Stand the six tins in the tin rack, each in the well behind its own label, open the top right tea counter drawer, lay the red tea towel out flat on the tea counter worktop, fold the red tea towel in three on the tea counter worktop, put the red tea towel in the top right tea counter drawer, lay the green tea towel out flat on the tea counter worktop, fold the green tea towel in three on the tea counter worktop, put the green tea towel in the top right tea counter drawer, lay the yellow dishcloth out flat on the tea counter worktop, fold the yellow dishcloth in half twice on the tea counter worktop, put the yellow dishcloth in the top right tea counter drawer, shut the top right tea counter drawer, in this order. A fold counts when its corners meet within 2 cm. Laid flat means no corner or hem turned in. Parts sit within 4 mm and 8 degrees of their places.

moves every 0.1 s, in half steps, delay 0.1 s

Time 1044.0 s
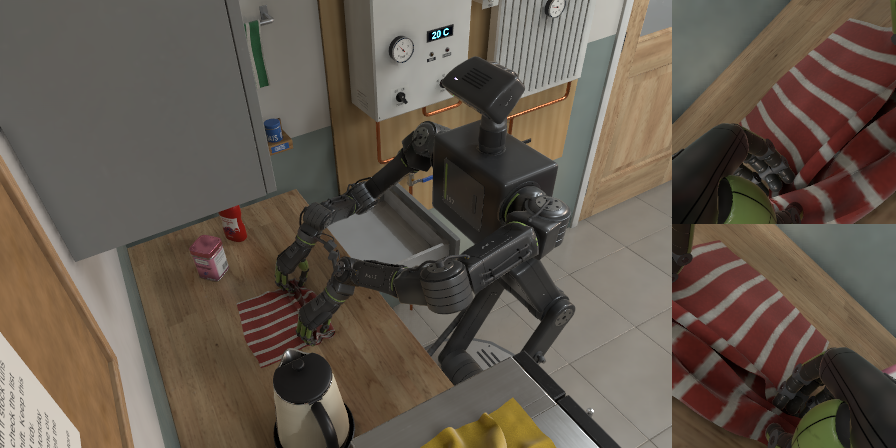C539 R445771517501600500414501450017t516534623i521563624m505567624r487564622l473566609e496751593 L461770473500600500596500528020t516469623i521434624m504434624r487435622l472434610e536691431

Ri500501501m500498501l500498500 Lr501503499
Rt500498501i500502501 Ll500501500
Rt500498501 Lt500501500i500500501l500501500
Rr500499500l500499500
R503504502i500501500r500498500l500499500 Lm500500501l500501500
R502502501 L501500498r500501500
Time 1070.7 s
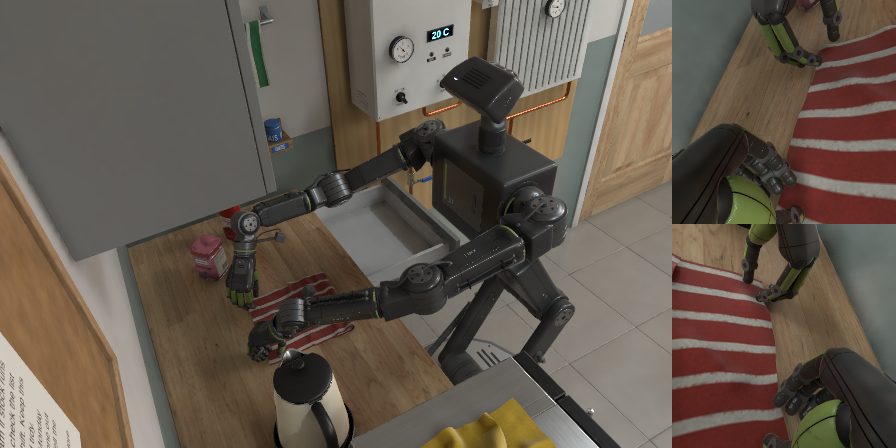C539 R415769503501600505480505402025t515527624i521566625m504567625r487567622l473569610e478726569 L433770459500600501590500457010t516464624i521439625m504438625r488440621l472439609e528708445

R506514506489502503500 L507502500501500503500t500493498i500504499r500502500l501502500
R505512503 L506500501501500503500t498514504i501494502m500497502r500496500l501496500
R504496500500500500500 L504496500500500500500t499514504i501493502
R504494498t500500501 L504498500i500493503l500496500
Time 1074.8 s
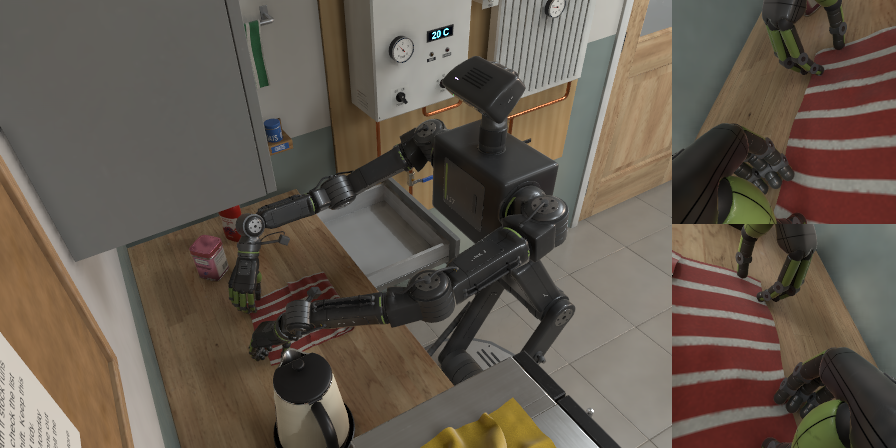C539 R416771503499600499479499402032t515523624i521570626m504570625r487570622l473572610e479728571 L434770459497600501590503457031t514476624i521431625m504430625r488430621l472428609e530708441

hold
Rt501501500i500498500r500496500l500496500 Li500499500r500503500l500503500
Rt501510498i500493498m500497499r500494500l500494500 Lt501488498i500505499m500503499r500505500l500505500
R503510499t502520495i500489497m500495498 L502506501t503475493i499512497m500507498
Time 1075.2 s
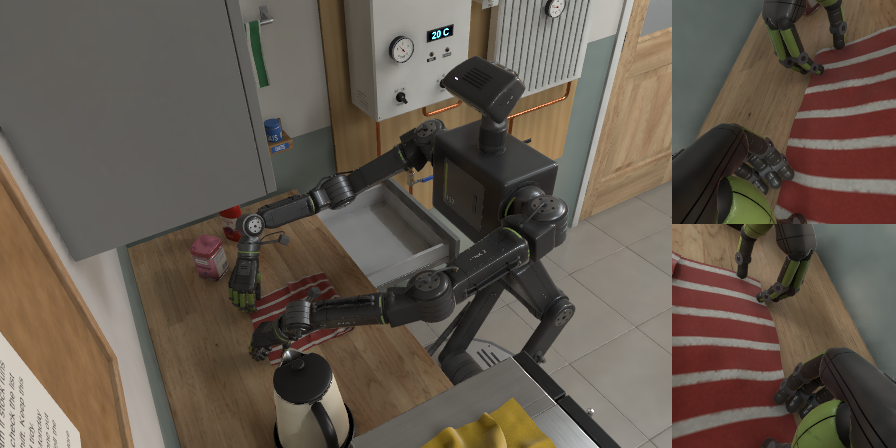C539 R416771503499600499479499402029t514525624i521567625m504569625r487567622l473568610e479729571 L434770459497600501590503457028t515474624i521431625m504431625r488433621l472430609e530708441

Rt503524493i500488496m500494498r500497500 L502506501t504467488i499517495m500510497l500503500
Rt502521493i499489497m500494499r500498500l500498500 Li499514496m500509498r500503500l500503500
Rt502515494i499489497m500494499r500497500l499497500 L506502499t501490496i500509498r500504500l500505500
R504496500t501506498i500494499r500496500l499496500 L504496500t498522508i501492503m500494503r500499500l500498500
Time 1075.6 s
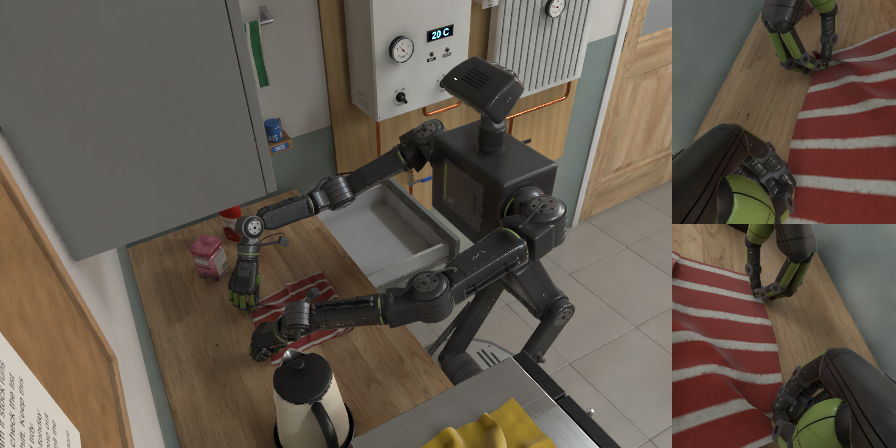C539 R416772502500600498480498402000t516548618i520557623m504562623r487563622l473565610e479729571 L434770459497600501590503457000t517450616i520442623m504441622r488437621l472435609e530709441

Rt501505498i500493498m500496499r500496500l500496500 Li501490504m500493503l500497500
Rt501506498i500491498m500496500r500496500l500496500 Li501489503
Rt501507497r500497500 Li500491502
Rt501508497i499490497m500497500r500497500l500497499 Lt499506501
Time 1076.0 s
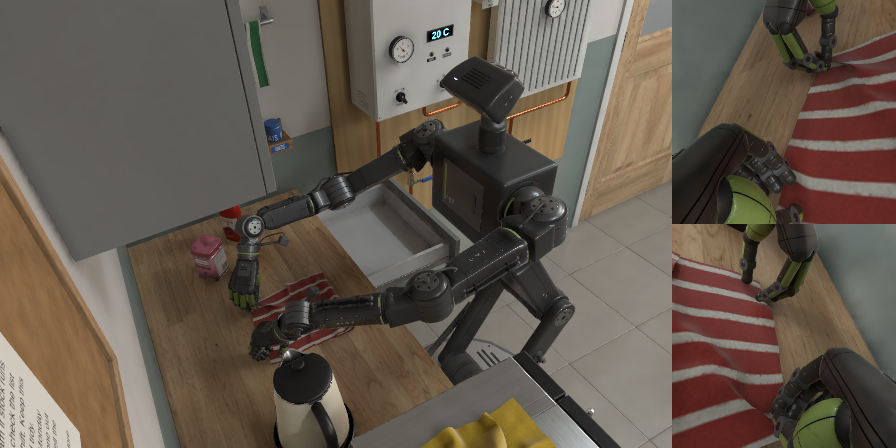C539 R416772502500600498479498402000t516549618i521556624m504556623r487557622l472559610e479729571 L434770460497600501590503457019t515468623i521434626m504435625r488434621l472432609e530708441

Rm500497500r500497500l500497499
Rt501502500i500493498m500499501 Lt499506501
Rt501499502i500495499m500501501r500498500l500498500
Rt500496502i500496499r500498500l500498500 Lt500506502
Rt500497502m500501501r500498500l500498500 Li501496501
Rt500495502i500498500m500501501 Lt500501500i500501500m500501500r500506500l500506500
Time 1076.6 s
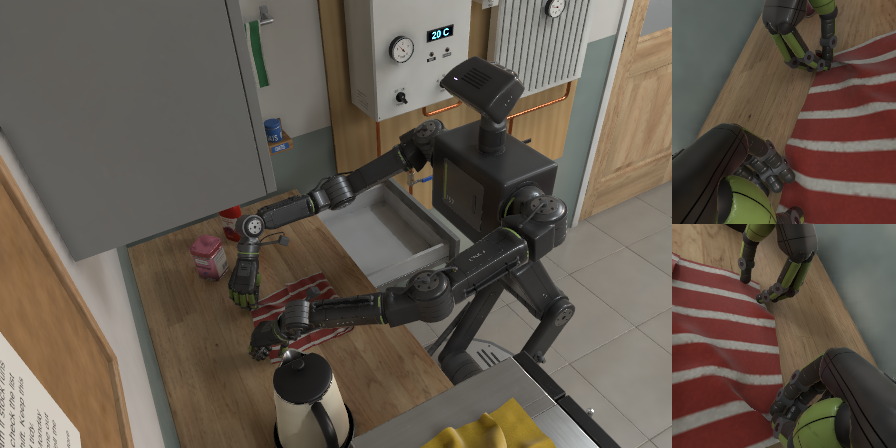C539 R416772502500600498479498402000t515545621i521555624m504556624r487553622l472555609e479729571 L434769460497600501590504457023t515471624i521431626m504435625r488434621l472432609e530708442

Rt500495502i500499500 L507506500t501493498i500508498m500503499
Rt500495502 Lt501489497i499510498m500504499
Rt500495502i500500501r500499500l500499500 Lt501492498i500506498m500502499
Ri500501501 Lt501489496i500507498m500503499r500501500l500501500
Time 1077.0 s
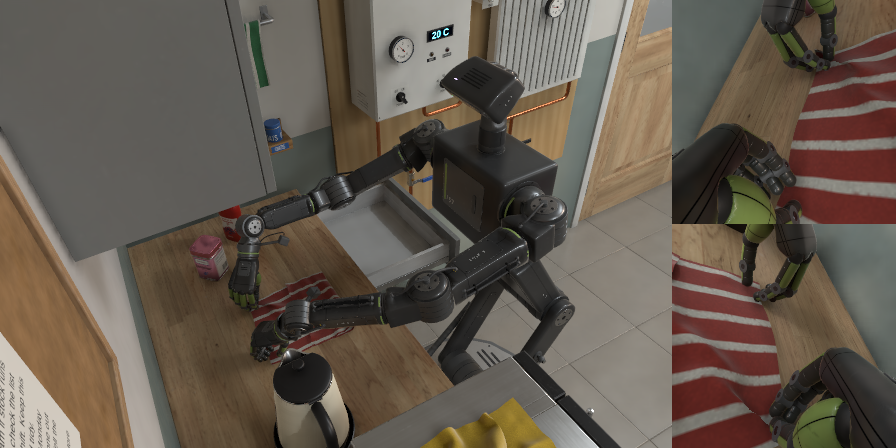C539 R416772502500600498479498402000t515542622i521555625m504557624r487553622l472555609e479729570 L434770460497600501590504457008t516462622i521439624m504438624r488440621l472438609e530708441

L503504499t502482492i500512496m500506498r500501500l500501500
Ri500501500r500499500l500499500 L504504498t502484494
L506504499t499511505i500496502m500497502r500501500l500501500
L506506499t500504503i499501500m500498501r500502500l500502500
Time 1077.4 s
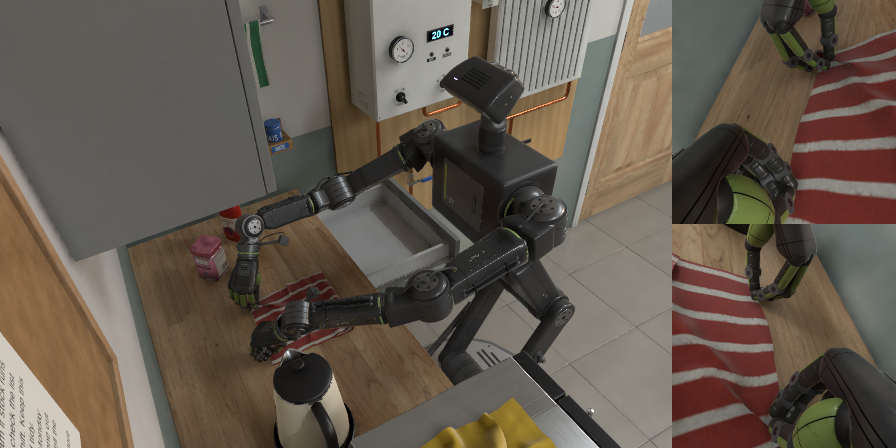C539 R416771502500600498479498402000t515541623i521555625m504557625r487551622l473553609e479729570 L434770460497600501590504457000t516453619i521443623m504442623r488441621l472439609e530709442

Rt500496501 Lt499509504i500496502m500497502
Lt500495499i500501500m500501500
Lt502483492i500508497m500505498r500501500l500501500
Lt503474486i499513494m501508497r500501500l500501500
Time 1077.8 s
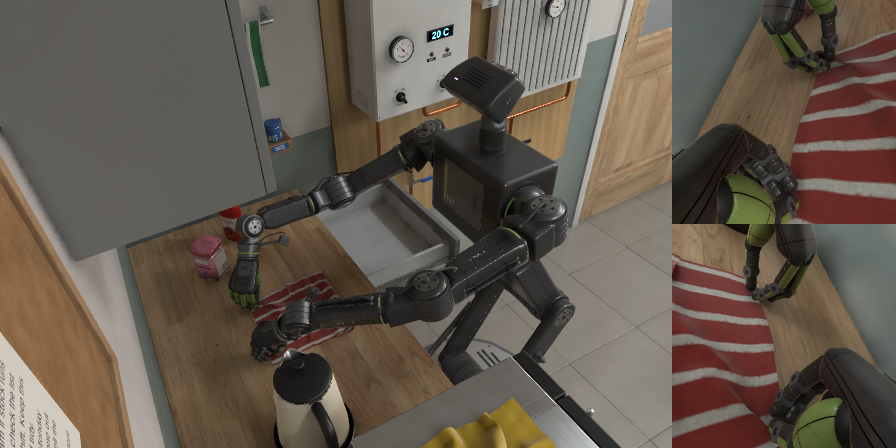C539 R416772502500600498479498402000t516541623i521555625m504557625r487551622l473553609e479729570 L433770460496600501590504456000t516454621i521444623m504443623r488443621l472441609e530709442

Lt503479488i499513495r500501500
Lt504482490m500504499l501501500
R503498499 L504498500500500500500t500514506i500499502m499497503r500499500l501499500
Lt500508504i500498501m500497502r500501500l500501500
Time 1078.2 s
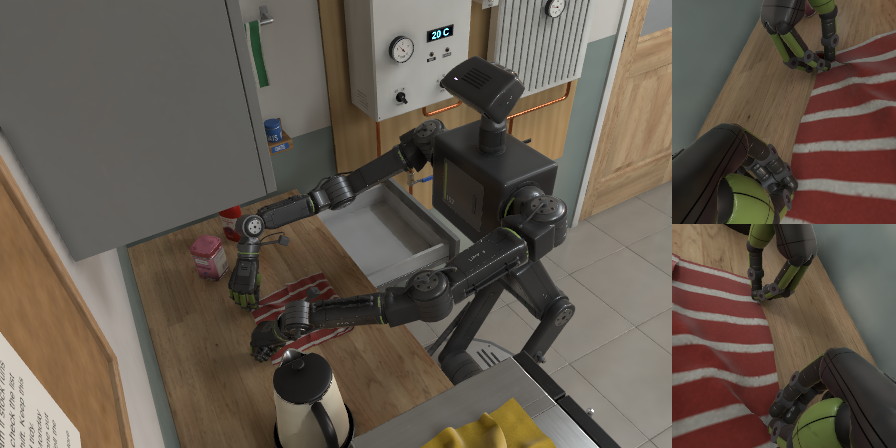C539 R416771502500600498479498402000t516541623i521555625m504557625r487551622l473553609e479728570 L433770460496600502590504456000t515452620i521444624m504445623r488444621l473442609e530709442

Lt502492498i499506498m500501500r500502500l500502500
Lt504474487i499512494m500507497r500503500l500503500
Lt504474486i499514494m500507497
Lt500512504i500499502m500497502r500497500l500497500
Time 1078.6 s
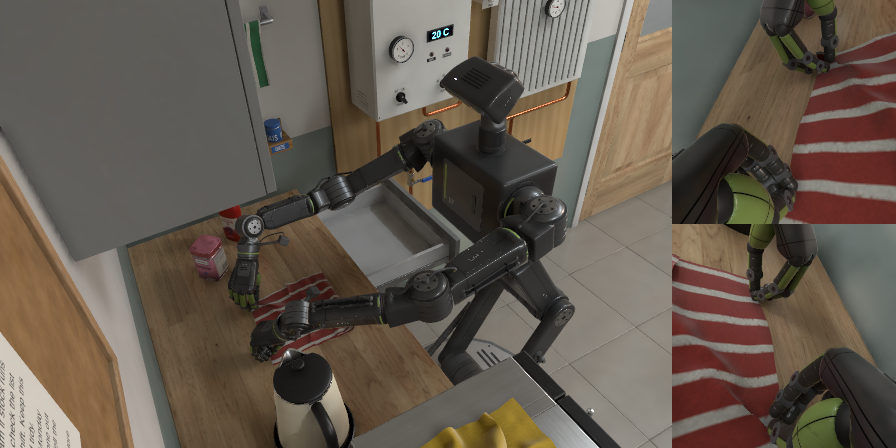C539 R416771502500600498479498402001t516540623i521555625m504557625r487551622l473553609e479728570 L433770460496600502590504456000t514450620i521444624m504447623r488446621l473444609e530709442

Rt500500501i500499500 Lt501513504
Rt501510497i500494498m500497499
R502502501t502521491i499488495m500494498 Lt500505501
R503504499t504528485i499484492m501491496 Lt500504501i501498501
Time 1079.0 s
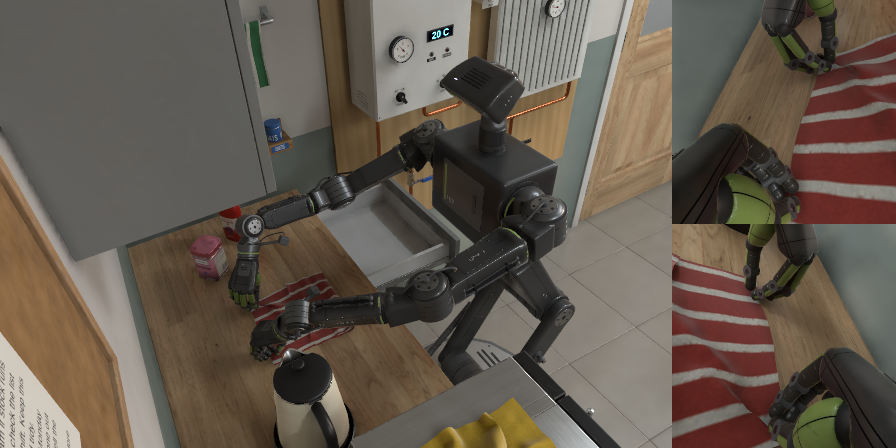C539 R416772502500600498479498402000t515546622i521553625m504554624r487551622l473553609e479729570 L433770460496600502590504457002t515461624i521445625m504444625r488443621l472441610e530708442

R503504499r500499500l500499500 Li501497501
Rt504522488 Lt500504501
Ri495487494
R504504500 Lt500504501i500497500
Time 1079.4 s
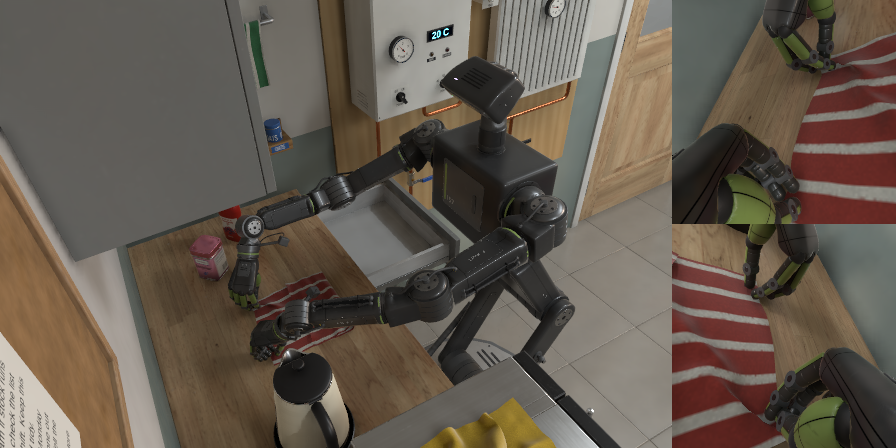C539 R416772502500600498479498402000t515552619i524550623m505553623r487550622l473552609e479729570 L433770460496600502590504457003t515462624i521444626m504443625r488443621l472441610e530708442

R502498501t500492505i497501502m499499502r500497500l500497500 L504498500
Rt501492506 Lt500505501i500497500
Ri500498501m500497501 L503498499t499504501
Rt502497503i500495499m500495500 Li500501500
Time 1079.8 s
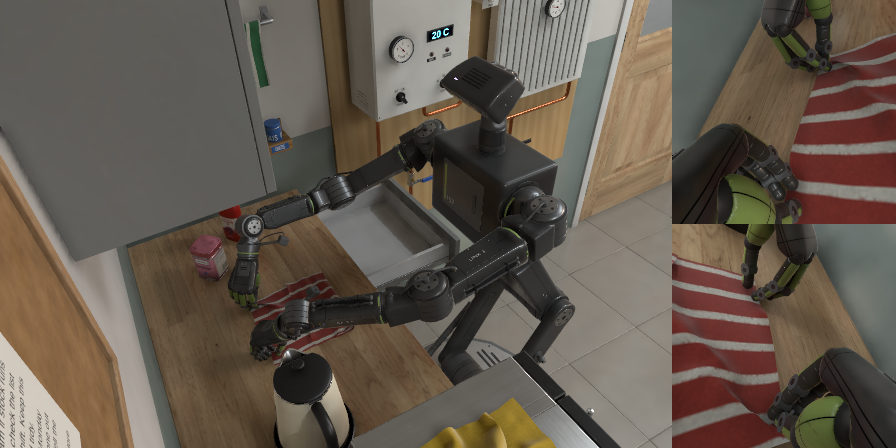C539 R416771502500600498479498402000t513550623i522552626m504553626r487548622l473550609e479728570 L433769460496600502590504456007t515464624i521441626m504443625r488443621l472441610e530708442

Rm500494500
Rt502500500i499494498m501498499
Rt504515493i497486494m501493496
R504498500t505527486i496479491m502489494 L503492499
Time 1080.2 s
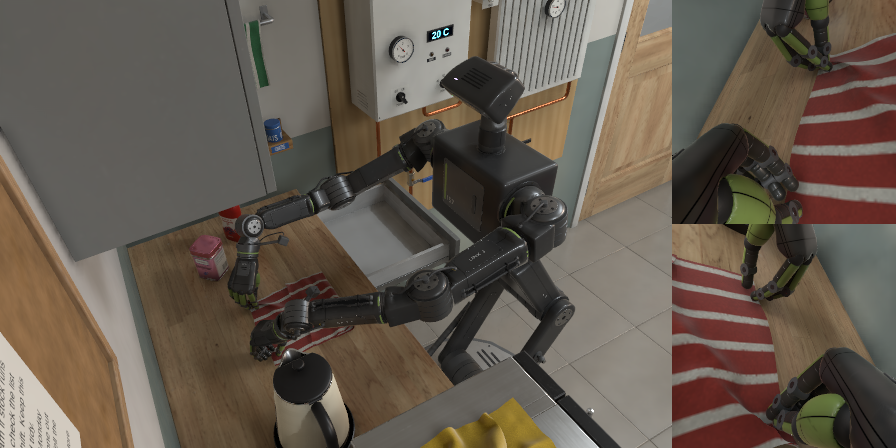C539 R416771502499600498479498402000t513550623i522551626m504551626r487547622l473549609e479728570 L433769460496600502590504456006t515464625i521443625m504443625r488443621l472441610e530708442

R504492500t506531483i496477489m501488494 L504486500t499504500i500498500m500497500r500497500l500497500
R504486500 L504480500t500503500
R504480500m501487494 L504478500t500502500i500496500m500496500r500496500l500496500
R504480500i496481490 L504480500t500508500i500490500m500490500r500490500l501492500
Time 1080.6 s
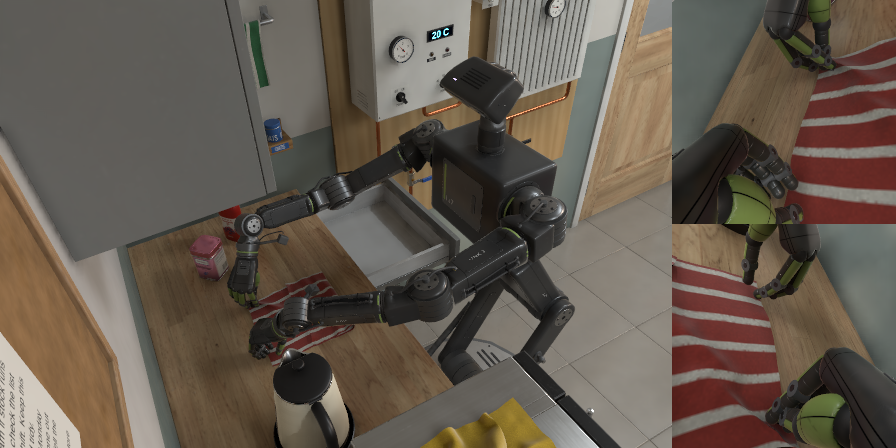C539 R416769502500600498479498402000t513553622i522548625m501550626r487547622l473549609e479728571 L433766460496600501590504457013t515468625i521440625m504440625r488440621l472438610e530707441

R504484500 L506484501l500492500
Ll500493500
Rt502491503i499503501m502501500r500504500l500502500 L503494502
Rt502489502m502501499l500503500
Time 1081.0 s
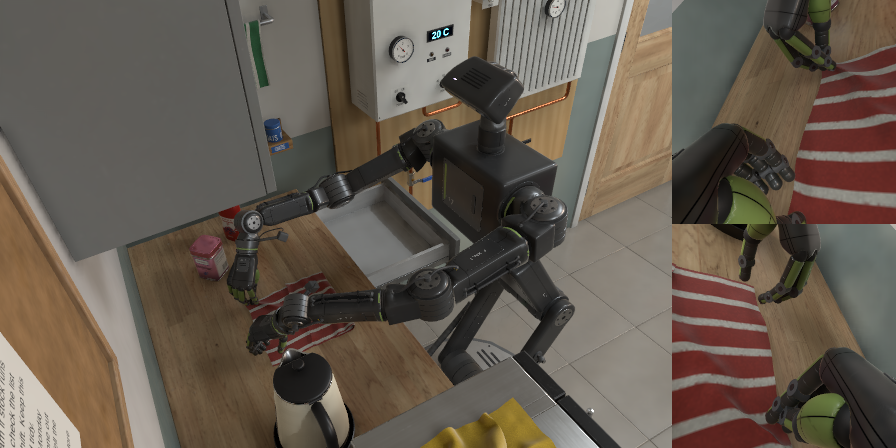C539 R416768502500600498479498402000t513553622i522549625m502550626r487548622l473550609e478727571 L433765460497600501590504456029t514475625i521432625m504431625r488431621l473429610e530706440

Rt502490502i499501500
Rt502494501i499498499m501499499
Rt504516492i498488494m502493496
Rt505522489i498485493m502491496
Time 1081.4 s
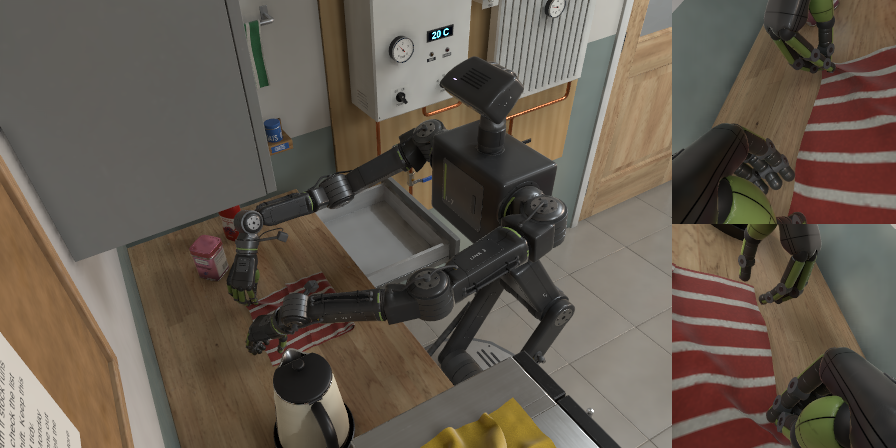C539 R416768502500600498479498402000t513551621i521549625m503551626r487551622l473552609e478727571 L433765460497600501590504456029t514475625i521431625m504431625r488431621l473428610e530706441

Rt505523488i498485493m501491495
Rt505520490i499487494
Rt505513494i500491496m501493496
Rt505510495i501492496m502493497
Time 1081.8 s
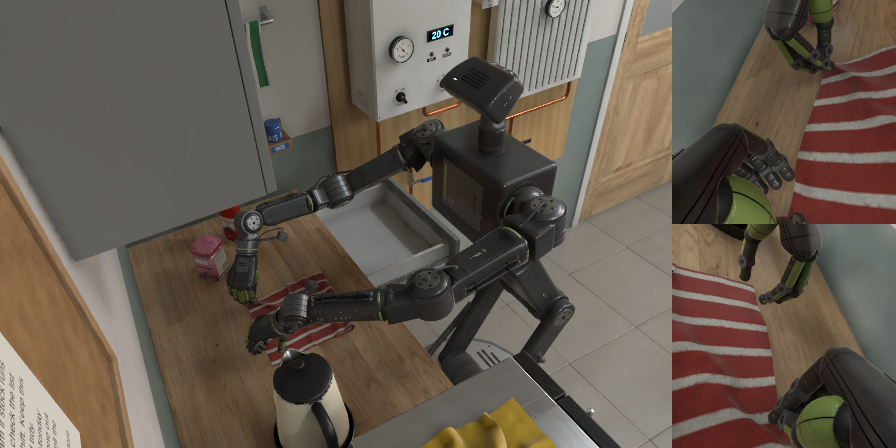C539 R416768502500600498479498402000t511551622i519548625m503552626r487551622l473552609e478727571 L433765460496600501590504456029t514475625i521431625m504431625r488431621l473428610e530706441

Rt506512494i501491496
Rt505517491i498488495m501491496
Rt505520489i498487494m501490495
Rt505517492i499489495m501491496
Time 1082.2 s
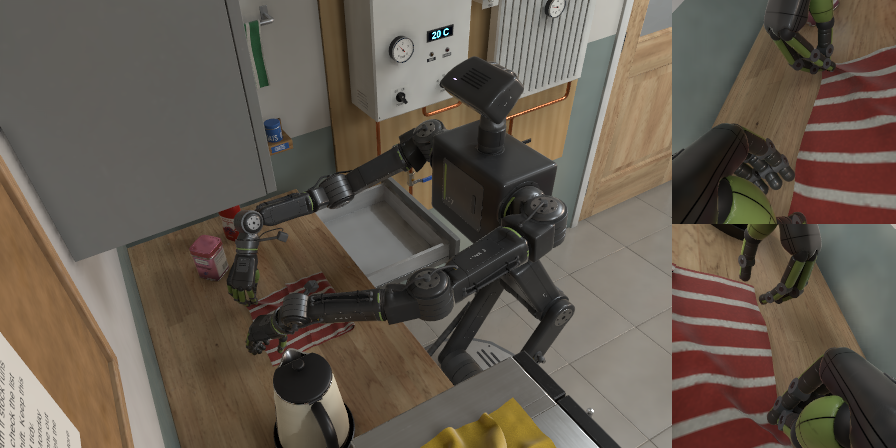C539 R416768502500600498479498402000t511551621i518548624m503553626r487551622l473552609e478727571 L433765460496600501590504456029t514475625i521431625m504431625r488431621l473428610e530706441

Rt506513494i502491496m502492496
Rt507514494
Rt505513494
Rt504516492i498491496m501491496
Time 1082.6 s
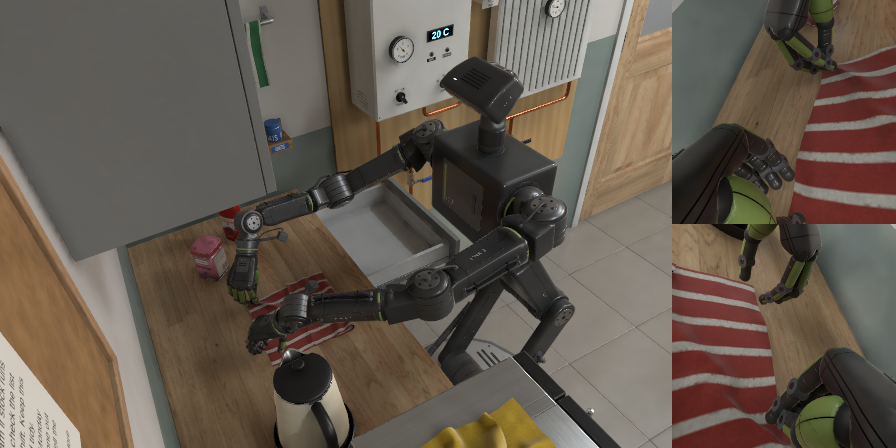C539 R416768502500600498479498402000t514552621i523547624m503552626r487551622l473552609e478727571 L433765460496600501590504456029t514475625i521431625m504431625r488431621l473428610e530706441

hold
Rt504515493i497491496
Rt503511494i497493496m501493496
Rt503510496i497493497
Rt504512494i498492496m501492496
Rt505518491i498489495m501490496
Rt505515493i498490496m501491496
Rt504513494i498492496m501492496
Rt503505498i498495498m501494497
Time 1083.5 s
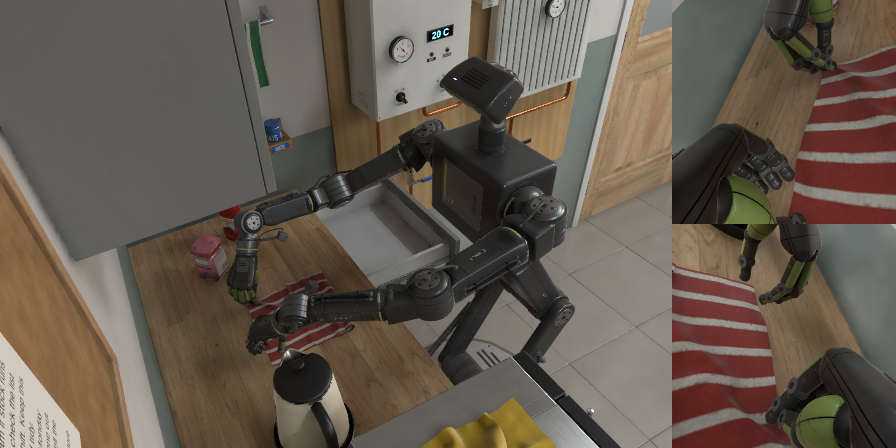C539 R416768502500600498479498402000t513552621i522548625m503552626r487551622l473552609e478727571 L433765460496600501590504456029t514475625i521431625m504431625r488431621l473428610e530706441

Rt503504498i499496498
Rt504507497i499494498
Rt504509496i499493497
Rm502493497
Rt504506497i498495497m502494497
Rt504510496i498493497m501493497
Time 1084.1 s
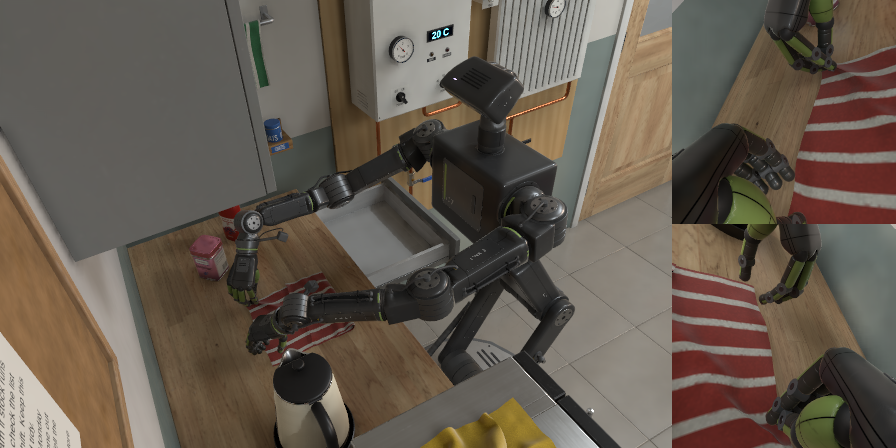C539 R416768502500600498479498402000t513551621i521547624m504552626r487551622l473552609e478727571 L433765460496600501590504456029t514475625i521431625m504431625r488431621l473428610e530706441

Rt505515493i498491496m501492496
Rt505517491i499490495m501491495
Rt505510495i500493497m501493496
Rt505512494i499492496m501492496
Rt505516492i498490496m502491496
Rt505517491i498489495m502491495
Rt505515493i499491496m502491496
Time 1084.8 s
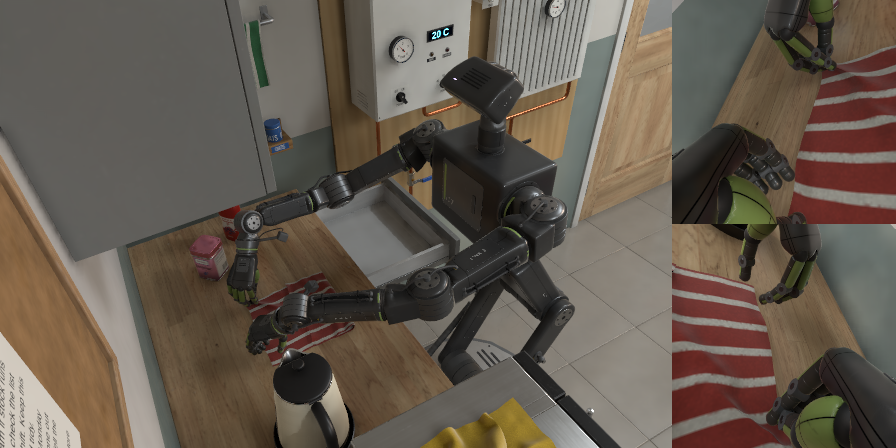C539 R416768502500600498479498402000t513552621i522546624m504553626r487551622l473552609e478727571 L433765460496600501590504456029t514475625i521431625m504431625r488431621l473428610e530706441

Rt504513494i498492496m501492496
Rt504515493i498491496m501491496
hold
Rt504514493i498491496
Rt503510495i497494497m500492496
hold
Rt504512494i499492496
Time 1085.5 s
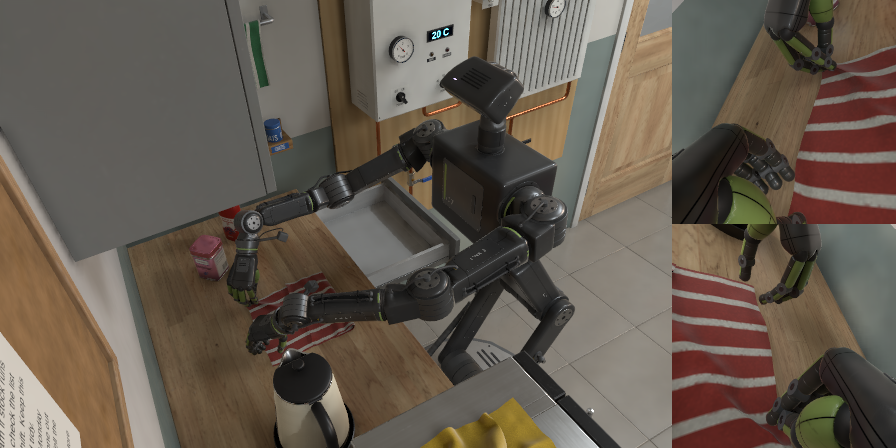C539 R416768502500600498479498402000t513552621i521546624m503553626r487551622l473552609e478727571 L433765460496600501590504456029t514475625i521431625m504431625r488431621l473428610e530706441

Rt505514493
Rt505515493i499491496m502491496
Rt505516492i498491496
hold
Rt504514493i498492496
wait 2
Rt505516492i498491496
Rm501490495
Rt505515492m501491495
Rt505514493i500492496
Rt506515492i500491495
Rt506519490i499489495m501489495
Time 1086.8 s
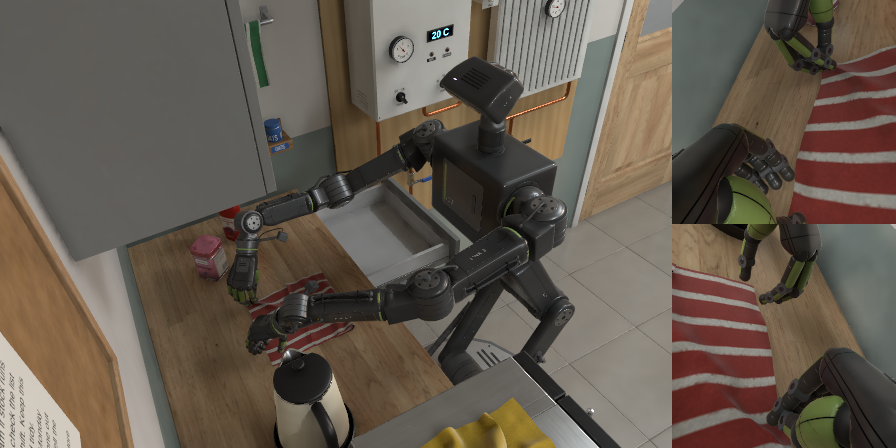C539 R416768502500600498479498402000t513552621i522546624m504553626r487551622l473552609e478727571 L433765460496600501590504456029t514475625i521431625m504431625r488431621l473428610e530706441

Rt506522487i497488494m501488494
hold
Rt505519490i498490495m501489495
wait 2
Rt504516491i496492496m500490495
Rt503515492
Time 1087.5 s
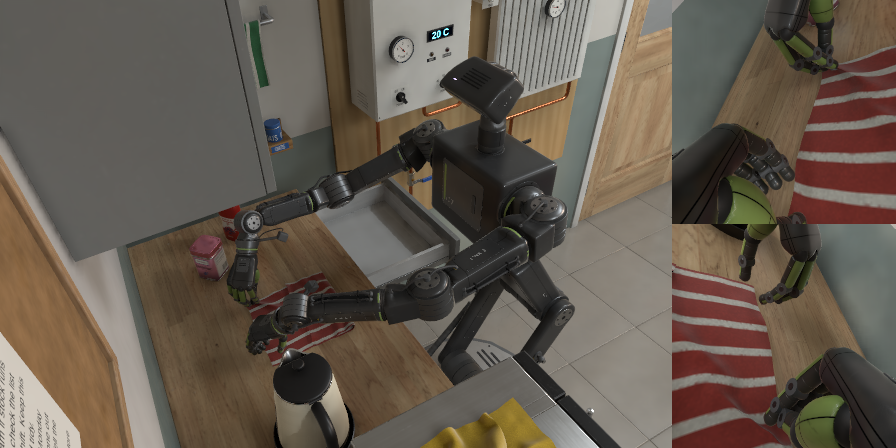C539 R416768502500600498479498402000t514553621i522546624m504553626r487551622l473552609e478727571 L433765460496600501590504456029t514475625i521431625m504431625r488431621l473428610e530706441

hold
Rt505515493
Rt506515493m503490496
Rt506514493m503491496
Ri500492496
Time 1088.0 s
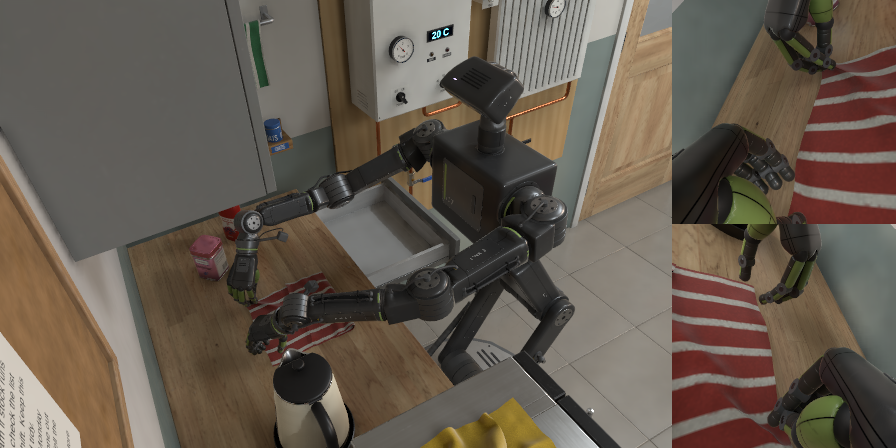C539 R416768502500600498479498402000t511552621i520546624m503554627r487551622l473552609e478727571 L433765460496600501590504456029t514475625i521431625m504431625r488431621l473428610e530706441

Rt506515492i500491496m501489495
Rt507518490i500490495m501488494
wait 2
Rt507521489i500489495m501487494
Rt508522488i500489494
Rt507520490i500490495m501488494
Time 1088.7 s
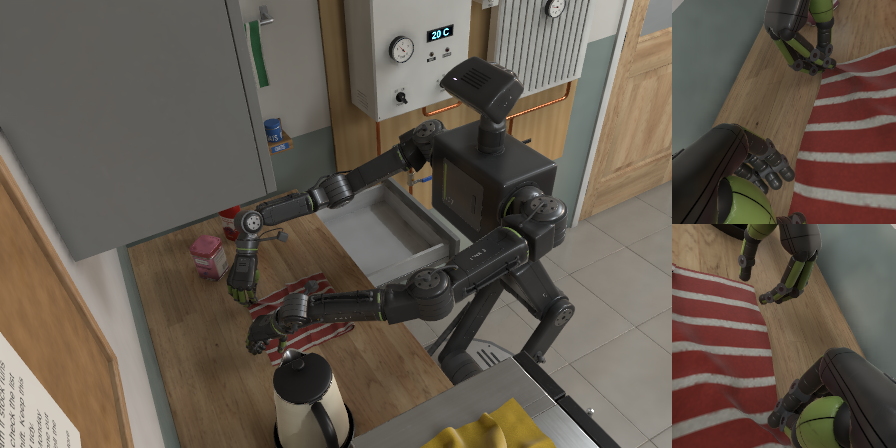C539 R416768502500600498479498402000t511552621i520545623m503554627r487551622l473552609e478727571 L433765460496600501590504456029t514475625i521431625m504431625r488431621l473428610e530706441

R504494500500502500500t506516492i499492496m502489495l500501500 L507496500t501502500i500498500m500498500r500498500l500498500
R512480507500510500500t505509495i499496498m502493496r500502500l500503501 L520486506500490500500
R521466515502518501500t504498500i500503500m501497497r500503500l500504500 L536476511500480500500t500503500i500496500m500497500r500497500l500497500
R529466518503524499500t503478503i501517502m500508498r500514500l499509500 L544474516498476499500
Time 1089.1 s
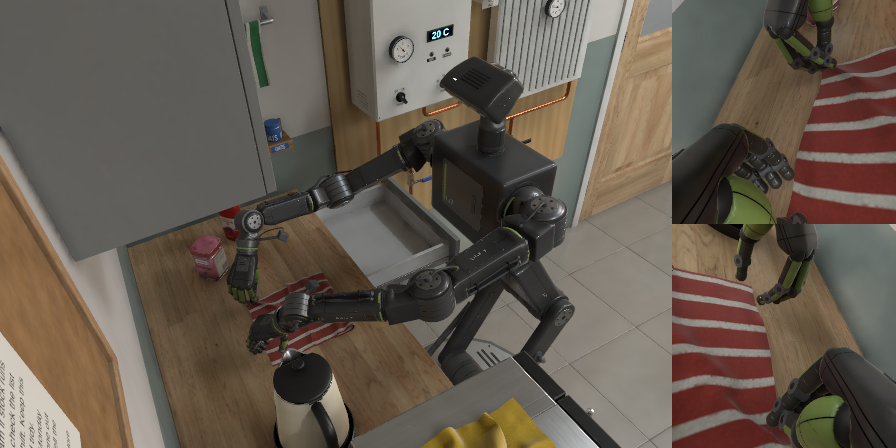C539 R417766503500600499474498403000t512552621i521545623m503554626r487552622l473554609e479729575 L435763461497600501592504461032t515477625i521430625m504429625r488429621l472427610e533702435

R531476515501526498500t503486504i501511502m501502499r500504500l500504500 L544482516499474497500t500503500i500497500m500497500r500497500l500497500e517452473
R528486515501526498500t503474505i501517503m500512500r500509499l499512500 L538492514501474498500
R528494515501524498500t504487503i500510502m501504500r500502500l500505500 L534496514501474498500t500503500i500498500m500498500r500498500l500498500
R531500515501524498500t501486500i500513500m500511500r500510500l500511500 L530498512501474498500
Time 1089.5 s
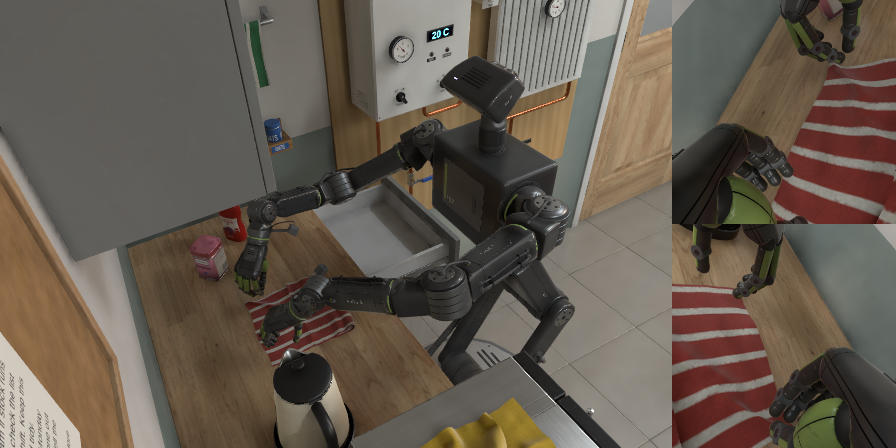C539 R423761507500600500457500410014t514532625i522560625m504563625r487562621l472565609e481733583 L444760464497600500598503479039t515480625i521426626m504426626r488426622l472424610e537692430

R531498515501526498500t500497500i500505500m500502500r500504500l500502500 L529498511501474498500t500503500i500498500m500498500r500498500l500498500
R532498513500526500500t500491500i500510500m500509500r500510500l500509500 L530498512501474498500t500502500
R533500516502524501500t500497500i500504500m500503500r500504500l500504500 L530498512501474498500t500502500i500498500m500498500r500497500l500498500e501480503
R533500516503524499500t500492500i500508500m500508500r500508500l500509500 L528498512500474500500r500498500
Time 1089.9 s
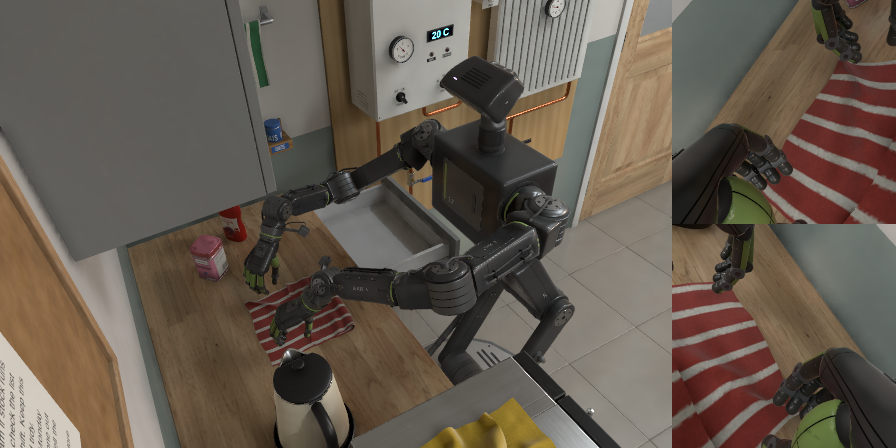C539 R429762510500600500440500420033t515523625i521571625m504571625r487571622l472573609e484737589 L450760467498600500600502498044t515483625i521424626m504424626r488424622l472422610e538687429

R534502514501526498500t500496500i500503500m500503500r500503500l500503500 L529502514500474500500m500498500l500498500
R534516514501524498500t500494500i500505500m500505500r500505500l500505500 L534516514499476497500m500499500
R534530514501522498500t500497500 L532530513499476497500
R522524509500516500500l500502500 L522524509501484498500
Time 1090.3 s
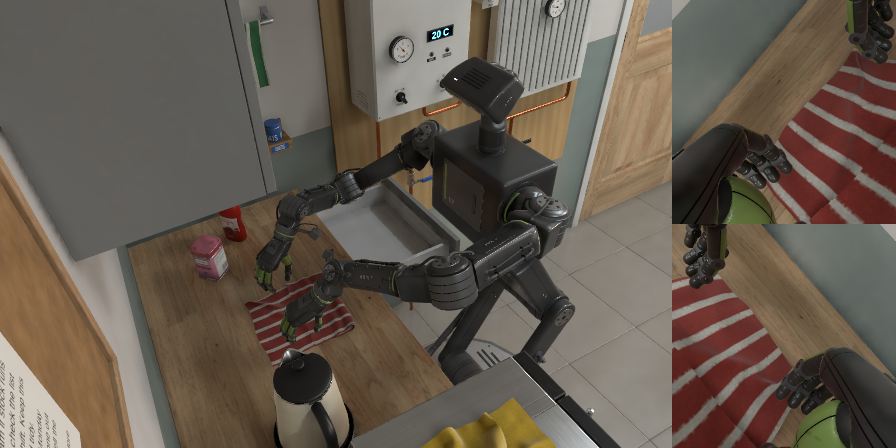C539 R436764513501600501427501432045t515517625i521576625m504577625r487577622l472579609e488742593 L456763469499600500599501516046t515483625i521423626m504422626r488422622l472420610e538687429

R510508504500506500500
hold
L502498501
L502500501
